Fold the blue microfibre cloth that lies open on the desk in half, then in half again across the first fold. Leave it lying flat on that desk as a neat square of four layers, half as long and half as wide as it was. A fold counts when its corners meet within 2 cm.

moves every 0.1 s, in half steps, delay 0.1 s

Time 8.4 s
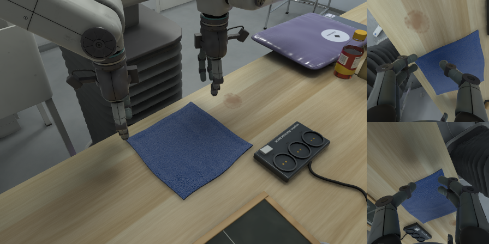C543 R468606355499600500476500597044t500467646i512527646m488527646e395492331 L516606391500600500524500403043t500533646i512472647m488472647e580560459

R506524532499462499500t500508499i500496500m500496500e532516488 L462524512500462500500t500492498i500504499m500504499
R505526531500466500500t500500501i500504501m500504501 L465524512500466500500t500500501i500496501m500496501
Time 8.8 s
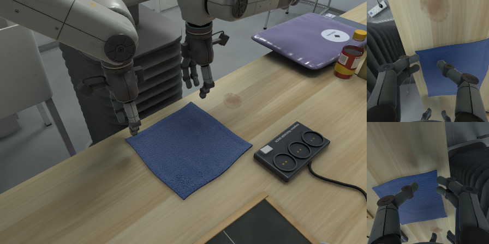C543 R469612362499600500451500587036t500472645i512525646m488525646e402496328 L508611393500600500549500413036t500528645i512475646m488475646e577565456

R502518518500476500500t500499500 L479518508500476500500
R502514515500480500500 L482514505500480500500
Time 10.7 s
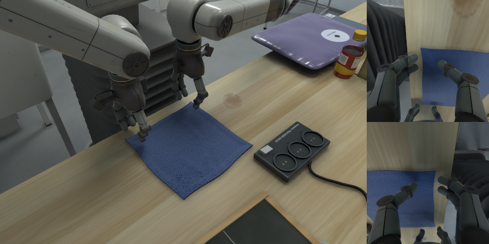C543 R470623365500600500435500576040t500471645i512528646m488528646e411504325 L504622394500600501566501425040t500529646i512472647m488472647e573572457

R499524501 L499524504
R499512501 L500512503
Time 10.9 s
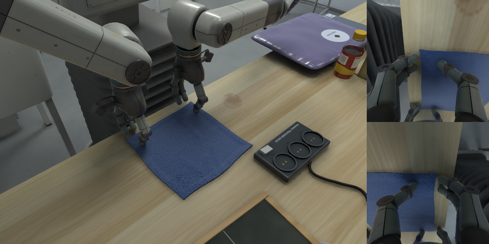C543 R470626365500600500434500576040t500471645i512528646m488528646e413505325 L504626394500600501566501425040t500529646i512472647m488472647e573573457

R497506503
R497506503 L500506503
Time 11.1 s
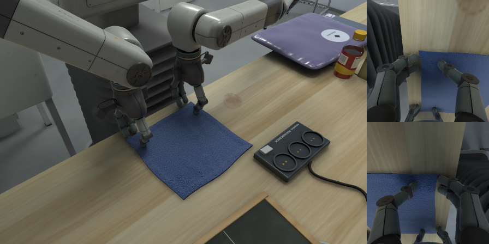C543 R470627365501600499434501576040t500471645i512528646m488528646e413506325 L504627394500600500566500425039t500529645i512472647m488472647e572574458

hold
Rt500501501i500498500m500498500 Lt500498501i500503500m500503500
R499504501t500504500i500496500m500496500 L499504501t500496501i500505500m500505500
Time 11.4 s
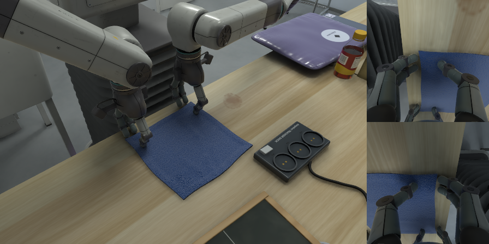C543 R470627365501600499434501576040t500471645i512528646m488528646e413506325 L504627394500600500566499425039t500528645i512472647m488472647e572574458

R500504500 L500502500i500505500m500505500
R501504499i500496500m500496500 L503502500t500495500i500505500m500505500
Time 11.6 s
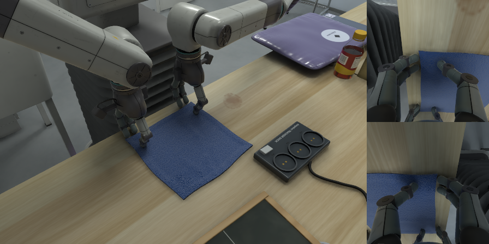C543 R471627365501600499435501576036t500472645i512526646m488526646e413506325 L504627394501600499566499425035t500527645i512475647m488475647e572574458

Rt500503501i500496501m500496501 Lt500495500i500505500m500505500
R500504500t500503501i500496500m500496500 L500504500t500495500i500505500m500505500
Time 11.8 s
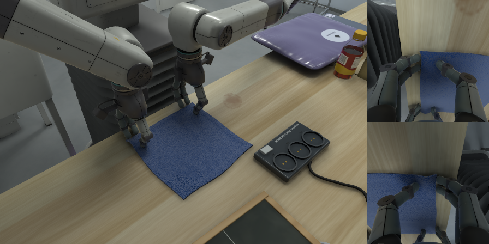C543 R471627364501600499434501576033t500474644i512524646m488524646e413506325 L504627394501600500566499425030t500525645i512478647m488478647e573573458

R501504499t500503501i500496500m500495500 L501502499t500495500i500505500m500505500
R501504499t500504501i500495500m500495500 Lt500501500i500505500m500505500
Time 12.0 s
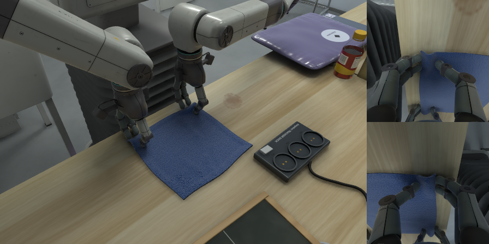C543 R471627364501600499434501576029t500476645i512522647m488522647e413506325 L504627393501600500566499425025t500523645i512481647m488481647e573573457

R500504500t500504501i500495500m500495500 L501504501i500505500m500505500
R500504500i500495500m500495500 L503504500i500505500m500505500
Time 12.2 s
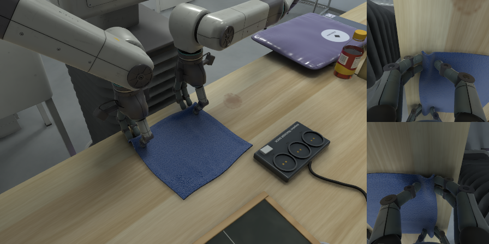C543 R472627364501600499435501576024t500478645i512520647m488519647e413506325 L505627393500600500566500424021t500522645i512483647m488483647e573573457

R500504500t500504500i500495500m500495500 L503502500i500505500m500505500
R500504500t500504500i500495500m500495500 L503502500i500505500m500505500
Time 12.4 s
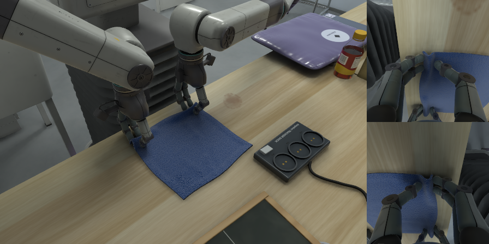C543 R472627363501600499435501576019t500480645i512517647m488516647e413506325 L505627393500600500565500424018t500521644i512486647m488486647e573573457

R500504500t500504500i500495500m500495500 L504502498i500505500m500505500
Rt500504500i500495500m500495500 L504502498500500500500i500506500m500506500
